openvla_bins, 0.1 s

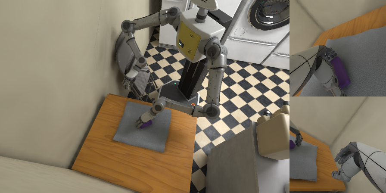R -132 -77 1191, -30 78 55, -55 32 -77, 32, tips 15 26 134, 24 75 135, 7 75 135, -11 76 131. L 3 198 1165, 2 52 85, 90 -39 22, 104, tips 8 20 127, 25 -122 129, 7 -123 129, -11 -123 126. Camera 1889, -2 -52 -86

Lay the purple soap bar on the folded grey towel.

128 128 128 128 128 128 79 128 128 128 128 128 128 128 128 128 128 128 128 129 121 119 128 128 128 255 128 128 128 128 128 128 128 128 128 128 128 128
